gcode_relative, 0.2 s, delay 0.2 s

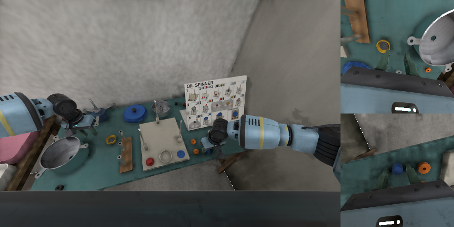R 426 -216 18, 0 0 -100, -24 97 0, 45. L 462 412 130, 0 0 -100, -12 99 0, 39. Base. Camera 145 0 634, 67 0 -74, 0 -100 0

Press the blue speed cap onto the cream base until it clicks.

T1 G91 G1 X-0.9 Y-0.1 Z-0.2 A0.0 B0.0 C0.0 S5.2
